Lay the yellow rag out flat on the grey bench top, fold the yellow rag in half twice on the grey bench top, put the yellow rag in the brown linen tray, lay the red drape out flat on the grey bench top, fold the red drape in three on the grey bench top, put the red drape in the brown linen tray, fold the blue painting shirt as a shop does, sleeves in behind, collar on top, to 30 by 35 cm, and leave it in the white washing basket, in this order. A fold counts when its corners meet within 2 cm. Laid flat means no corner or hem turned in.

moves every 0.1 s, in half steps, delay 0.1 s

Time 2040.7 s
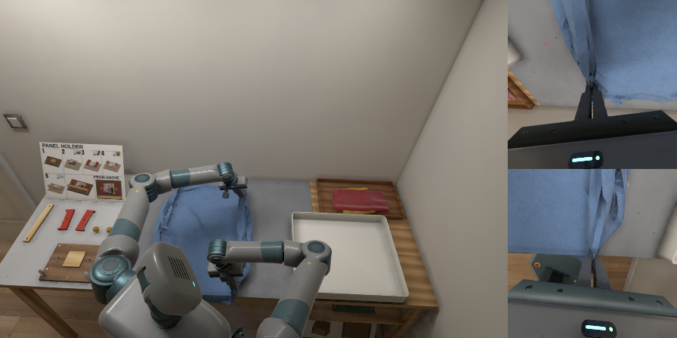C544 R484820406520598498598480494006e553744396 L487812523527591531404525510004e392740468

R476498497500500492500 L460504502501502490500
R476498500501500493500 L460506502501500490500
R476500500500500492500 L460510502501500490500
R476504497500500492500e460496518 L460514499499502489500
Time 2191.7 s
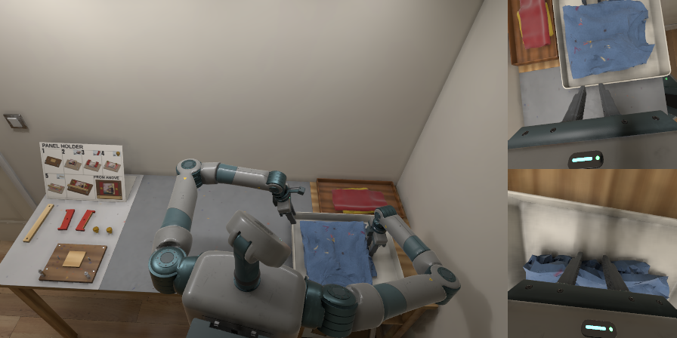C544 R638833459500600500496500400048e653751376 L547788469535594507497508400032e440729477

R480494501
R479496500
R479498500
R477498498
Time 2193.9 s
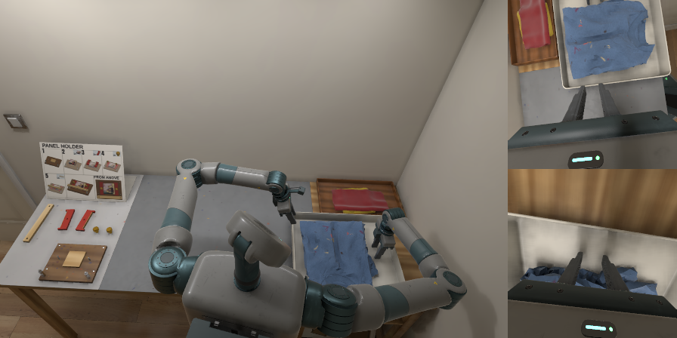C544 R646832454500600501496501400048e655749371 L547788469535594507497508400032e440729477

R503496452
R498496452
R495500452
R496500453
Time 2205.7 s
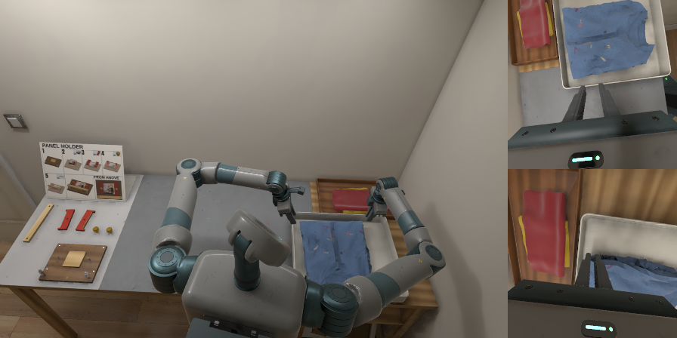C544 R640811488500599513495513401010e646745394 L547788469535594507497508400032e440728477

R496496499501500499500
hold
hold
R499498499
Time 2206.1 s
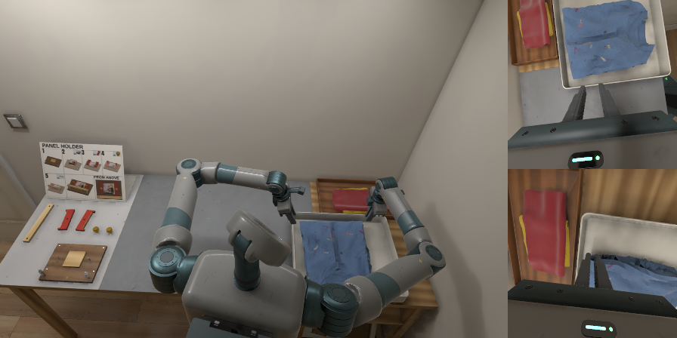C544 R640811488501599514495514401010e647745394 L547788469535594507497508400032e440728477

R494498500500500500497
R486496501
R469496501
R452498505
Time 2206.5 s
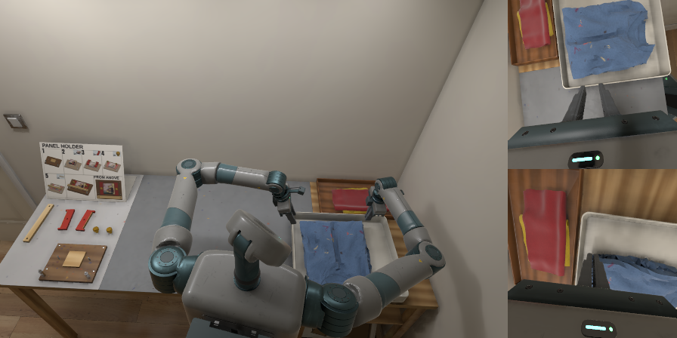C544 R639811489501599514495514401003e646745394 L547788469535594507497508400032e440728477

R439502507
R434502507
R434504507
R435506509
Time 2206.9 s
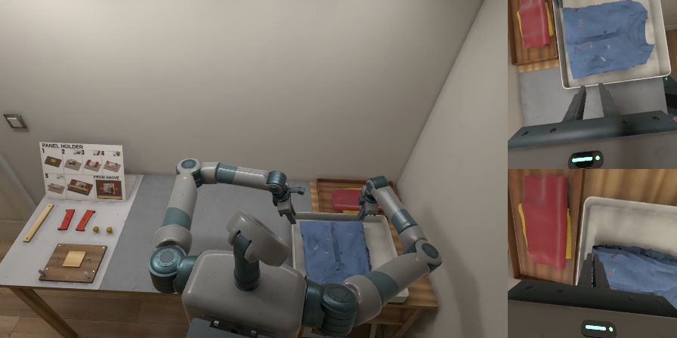C544 R628812490501599514495514401003e644746397 L547788469535594507497508400032e440728477

R437510510
R437510510
R434512510
R433514512
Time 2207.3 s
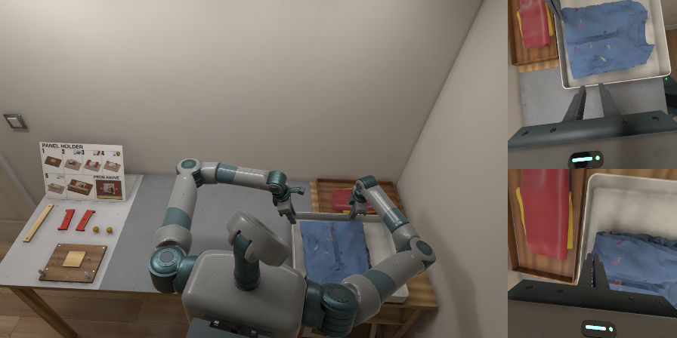C544 R618814492501599514495514401003e641748401 L547788469535594507497508400032e440728477

R434518510
R435522512
R444532508
R456542506
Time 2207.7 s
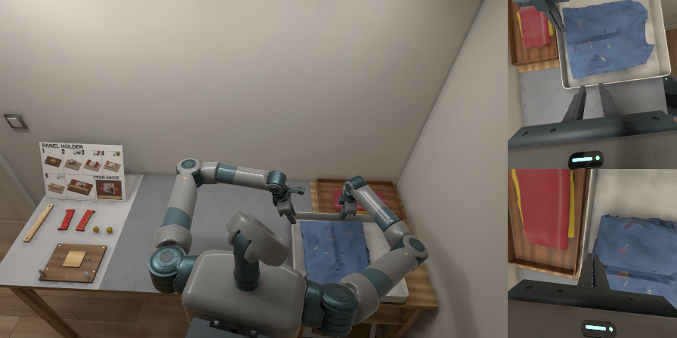C544 R609817494501599514495514401003e638750404 L547788469535594507497508400032e440728477

R472546504
R486538504
R494526503
hold
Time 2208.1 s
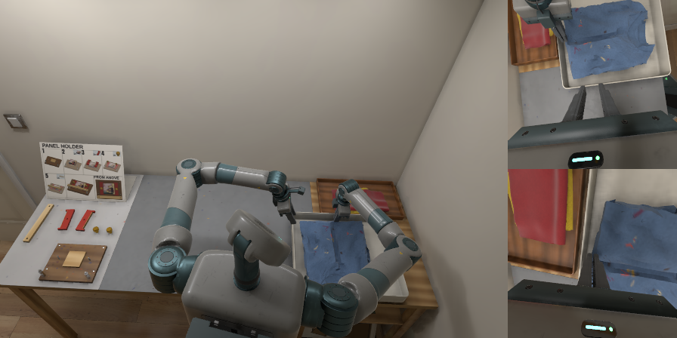C544 R605825495501599514495514401003e635754406 L547788469535594507497508400032e440728477

hold
hold
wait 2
R494498497
R491498498
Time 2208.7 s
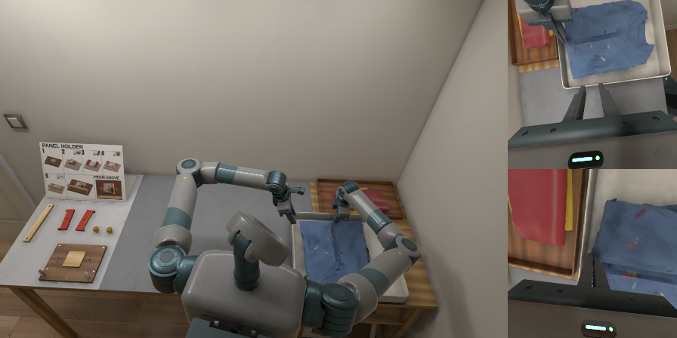C544 R605826495501599514495514401003e634755406 L547788469535594507497508400032e440728477

R491500498
hold
R494502497
R494504497
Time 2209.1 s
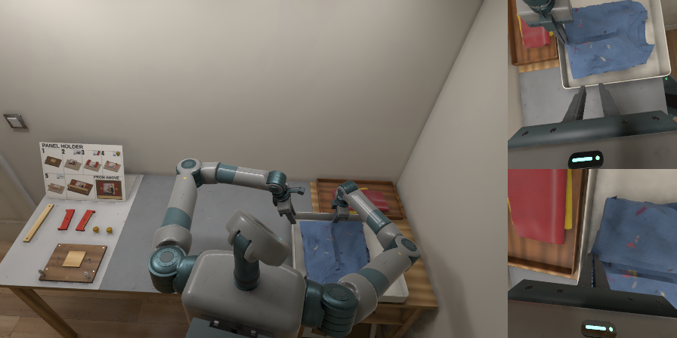C544 R604826495501599514495514401003e634755406 L547788469535594507497508400032e440728477

hold
R497504497
R497502497
R497502497
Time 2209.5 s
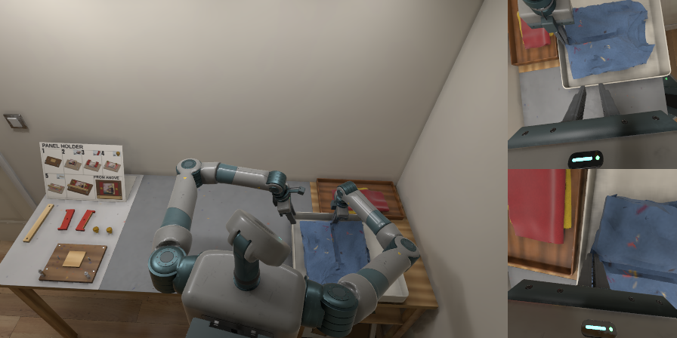C544 R604827495501599514495514401003e634755406 L547788469535594507497508400032e440728477

R497502497
R499502499
R499504499
R499504499
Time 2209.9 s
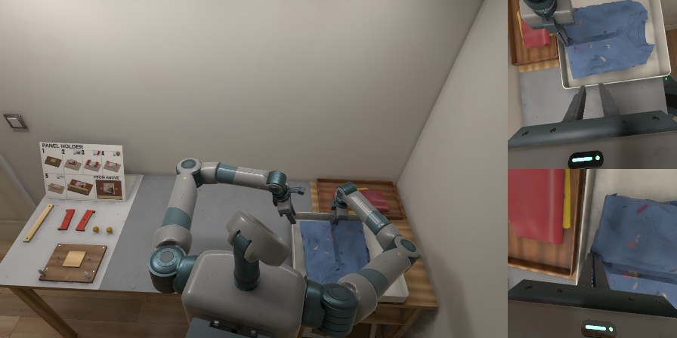C544 R604828495501599514495514401003e634756406 L547788469535594507497508400032e440728477

hold
R499502499
R499502499
R499504499
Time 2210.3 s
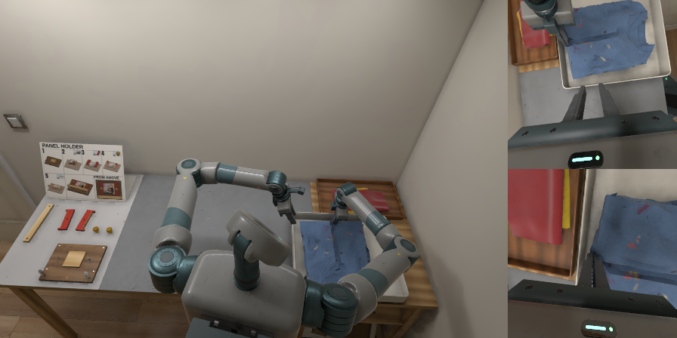C544 R604829495501599514495514401003e634756406 L547788469535594507497508400032e440728477

R499504499
R497504497
R497504497
R497504497
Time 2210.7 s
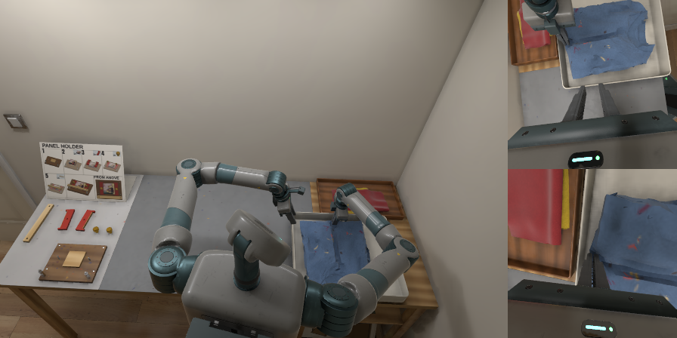C544 R604830495501599514495514401003e634757406 L547788469535594507497508400032e440728477

R499504499
R499504499
R497504497
R497504497
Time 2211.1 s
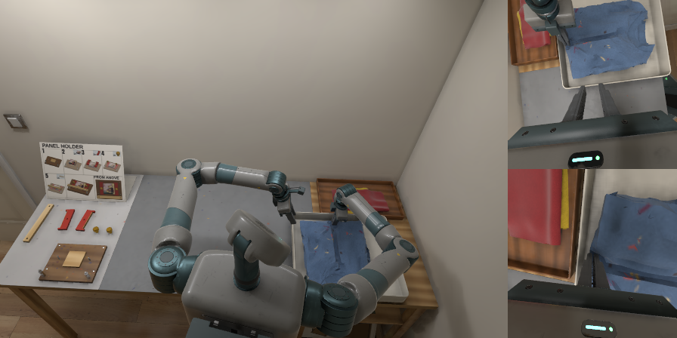C544 R604831495501599514495514401003e633757406 L547788469535594507497508400032e440728477

R497504497
R499506499
R499496499
R499496499500500500497
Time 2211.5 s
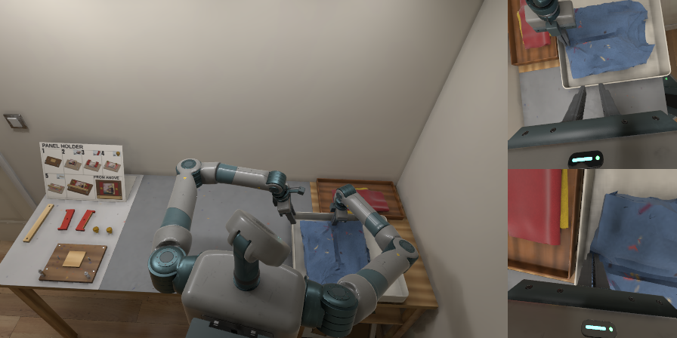C544 R604831495501599514495514401003e633757406 L547788469535594507497508400032e440728477

hold
R499498499500500500506
hold
hold
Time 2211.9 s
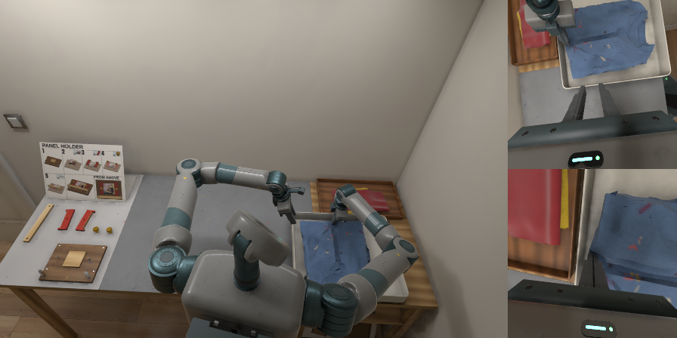C544 R604831495501599514495514401002e633757406 L547788469535594507497508400032e440728477

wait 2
R498500493
R498500490
R499500486
R498500485
R498500485
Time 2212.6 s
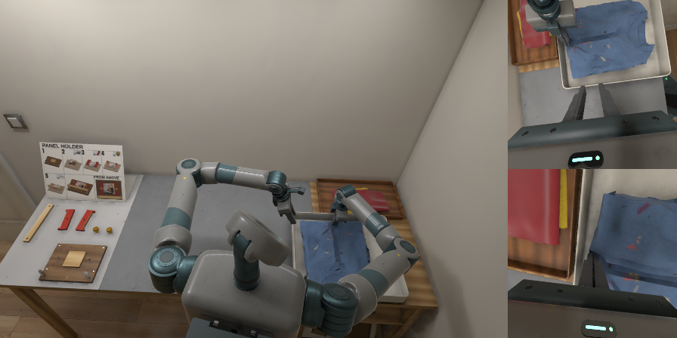C544 R604831494501599514495514401002e634757405 L547788469535594507497508400032e440728477

R498500485
R498498485
R498498485
R498498485
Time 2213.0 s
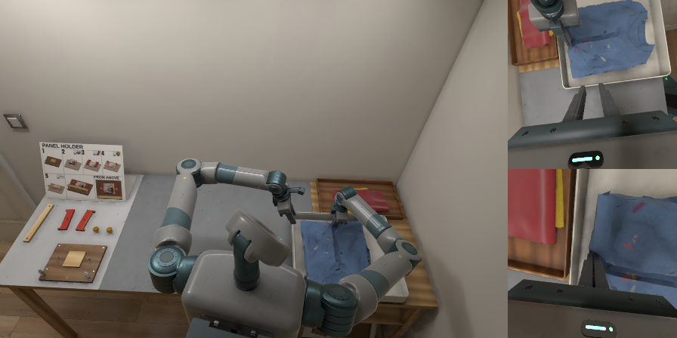C544 R604831492501599514495514401002e635758403 L547788469535594507497508400032e440728477

R498500485
R498498485501500501500
R498498485
hold
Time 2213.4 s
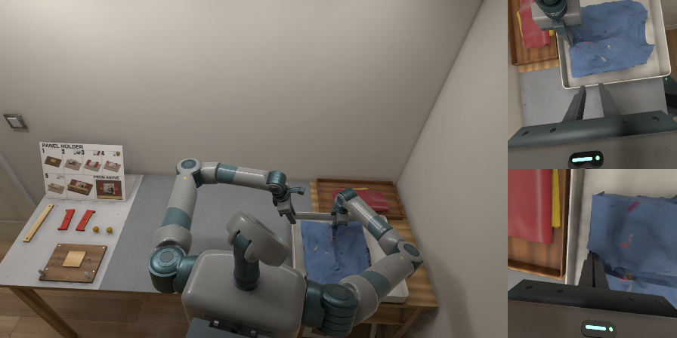C544 R604831489500599514495514401002e637758401 L547788469535594507497508400032e440728477

hold
hold
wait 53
R498498493499500499500
R500498492497500497500
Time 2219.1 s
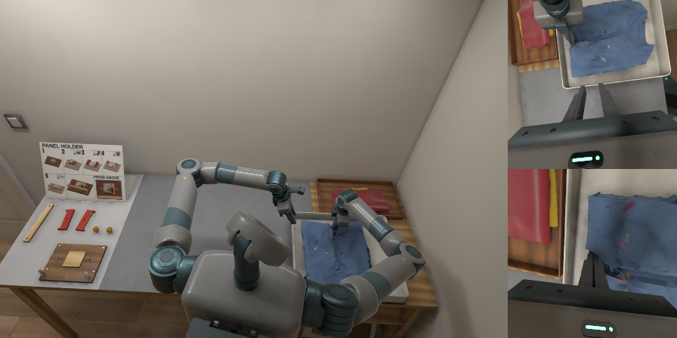C544 R604831488500599515495515401002e637758400 L547788469535594507497508400032e440728477

R500488492
R498474496
R499464499
R499458499
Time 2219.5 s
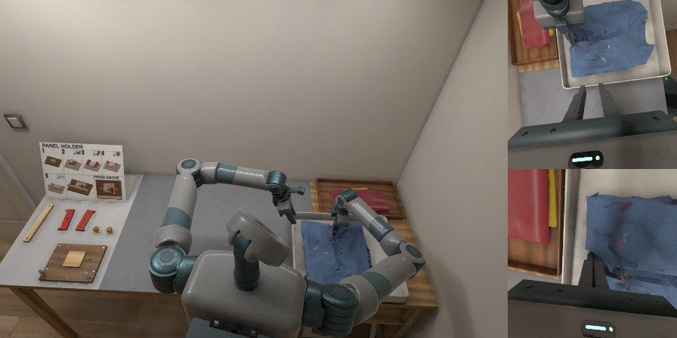C544 R604829488501599513495513401002e638756401 L547788469535594507497508400032e440728477

R500458500
R500458500
R501456499
R501456496
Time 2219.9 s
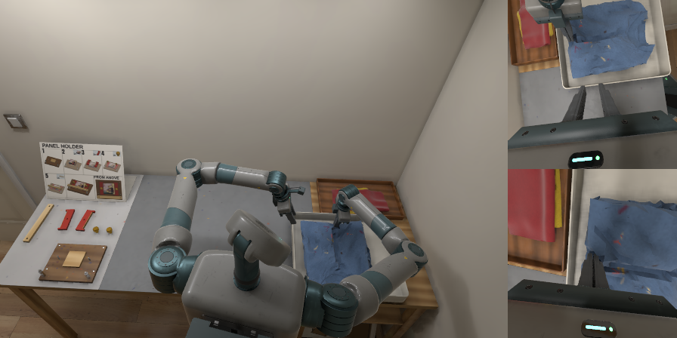C544 R604823488501599513495513401002e639754401 L547788469535594507497508400032e440728477

R503456494
R501458496
R501466496
R501476499
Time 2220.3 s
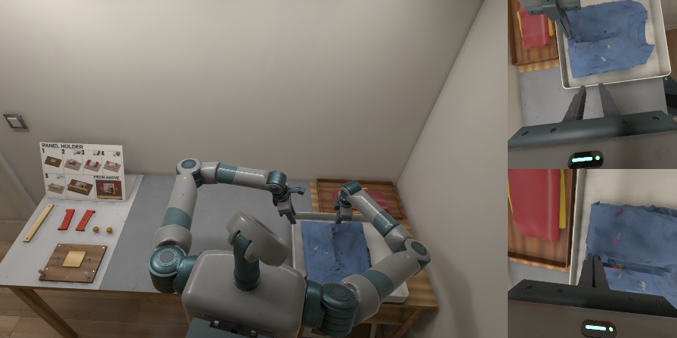C544 R605817487501599513495513401002e640751401 L547788469535594507497508400032e440728477

R499486499
R499492499
hold
hold
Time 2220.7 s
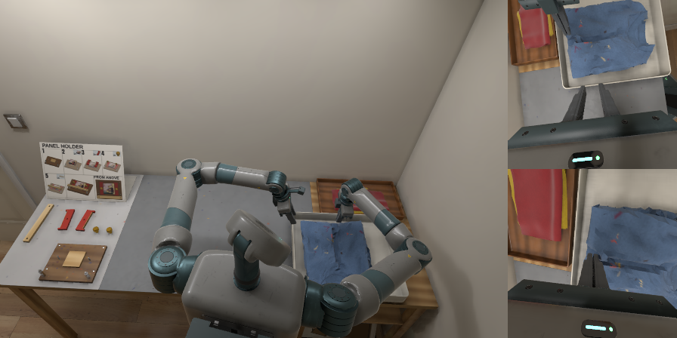C544 R605814487501599513495513401002e640750401 L547788469535594507497508400032e440728477

hold
R508488494500500500540
R519478488500500500540
R540462480500500500540
R555450472500500500528
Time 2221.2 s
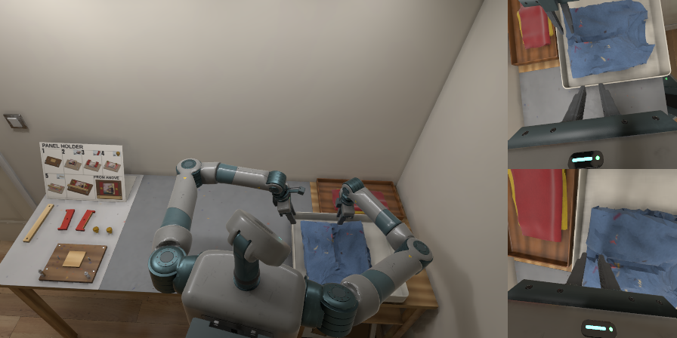C544 R607812486501599513495513401043e642748399 L547788469535594507497508400032e440728477

R566444463499500499500
R567442459497500500500
R571444454
R573446450497500500500
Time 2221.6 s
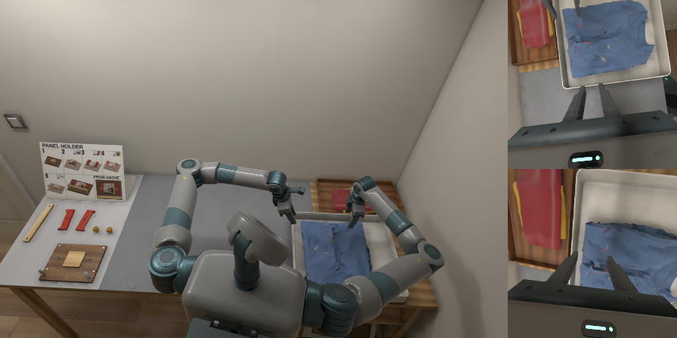C544 R618804481501599513495513401070e648743392 L547788469535594507497508400032e440728477

R572448447497500500500
R571450446
R569452441497500500500
R565456437497500500500
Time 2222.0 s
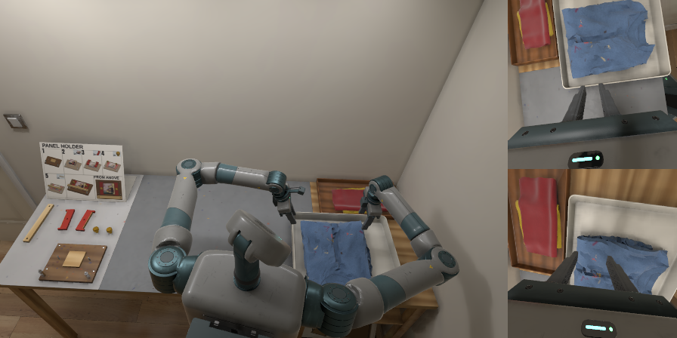C544 R628797473501599512495512401070e653739385 L547788469535594507497508400032e440728477

R561458433496500499500
R556460429
R557464425496500499500
R557466422
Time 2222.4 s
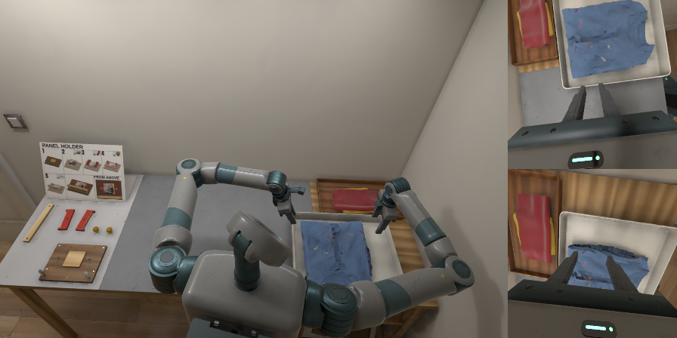C544 R640789462501600510495510401070e658734371 L547788469535594507497508400032e440728477

R556468418497500500500
R550470418496500502500
R538474432
R526482448
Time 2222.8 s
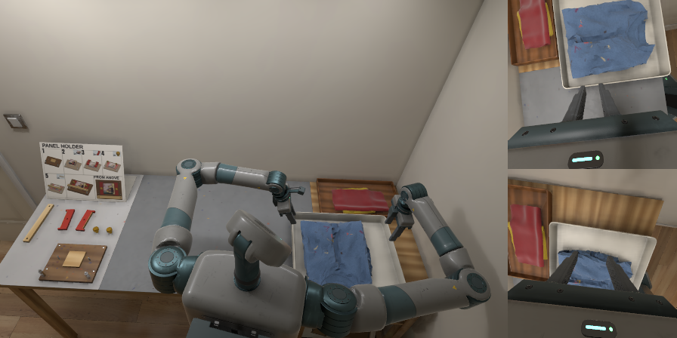C544 R649785449501600508496508400070e662730359 L547788469535594507497508400032e440728477

R513488468
R503494484499500499500
hold
hold
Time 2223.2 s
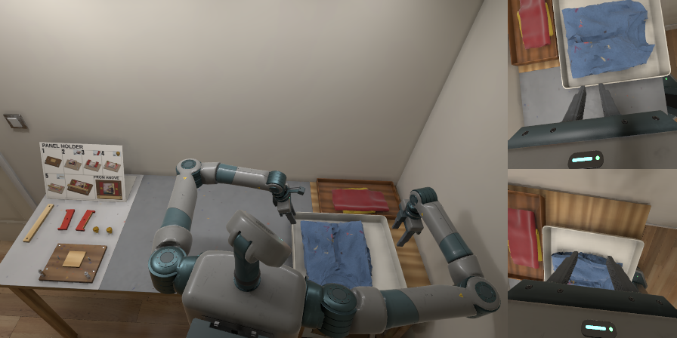C544 R652783444501600508495508400070e662729355 L547788469535594507497508400032e440728477

hold
R498494496500500500540 L490494491500500500540
R498490490500500500540 L482490484501500501540
R498484485500500500540 L469484472503500500540
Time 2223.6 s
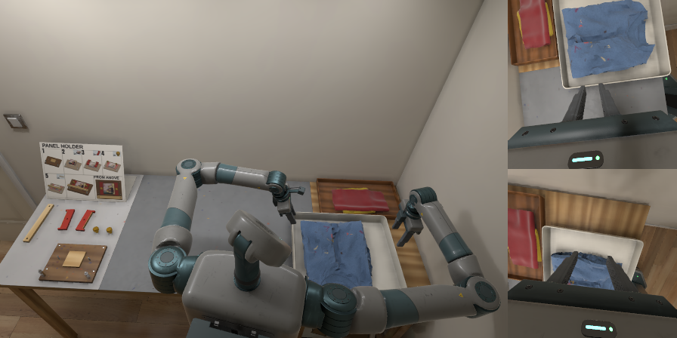C544 R652783444501600507495507400093e662729355 L547788468534594507497508400046e439728477

R498480482503500500520 L460480464504500501540
R498476479 L453478457504500501540
R496476478 L451474453503500503528
R495476476 L448474453
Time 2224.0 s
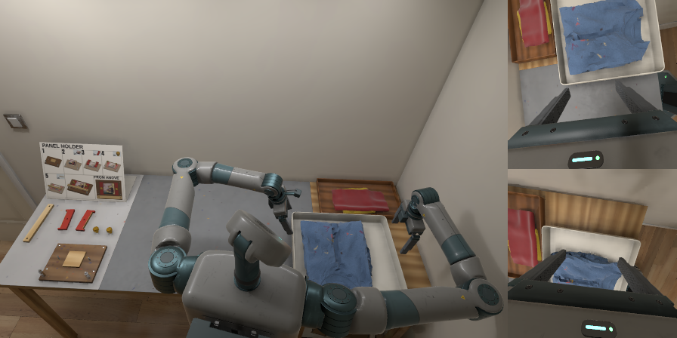C544 R652781441501600508495508400128e663728353 L542785464534594509497510401112e436727477

R495476476 L445474456503498503500
R495474476503502500500 L444476455
R493472475 L444476452503500503500
R493472475 L445476450503500503500
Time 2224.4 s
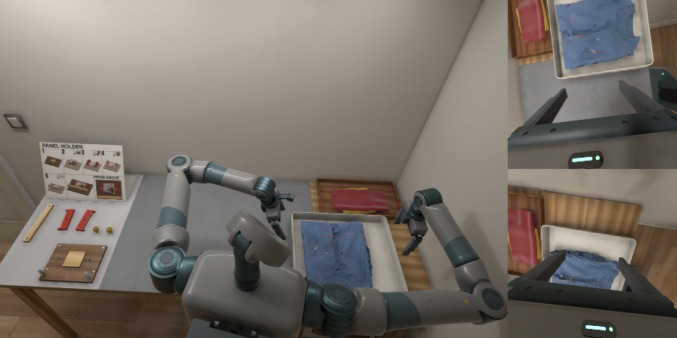C544 R651777437501600509495509401128e663726348 L532781456533594511498512401128e430723477

R495472476 L452474451
R496478480 L461478462
R496482486 L473484473501500501500
L484492485
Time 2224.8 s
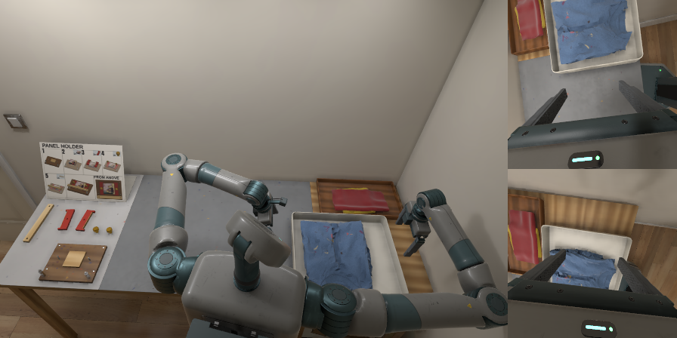C544 R651773434501600510495510401128e664724345 L525777449532594512497514401128e427720477

L491496492
hold
hold
hold
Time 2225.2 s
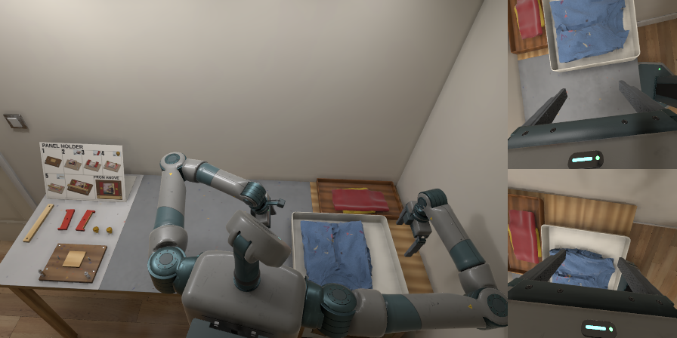C544 R651772433501600510495510401128e664724345 L524777448532594513497514401128e427720477

R497498497
hold
hold
hold
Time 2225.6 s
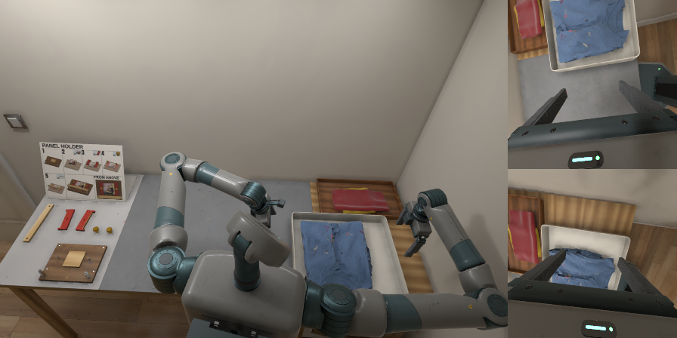C544 R651772433501600510495510401128e664724345 L524777448532594512497514401128e427720477

hold
hold
hold
hold
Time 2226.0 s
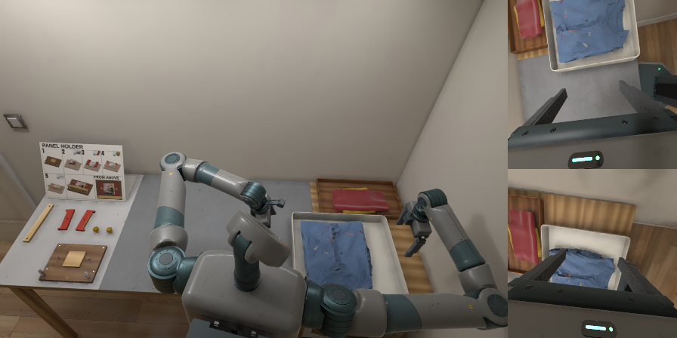C544 R651772433501600510495510401128e664724345 L524777448532594512497514401128e427720477

done
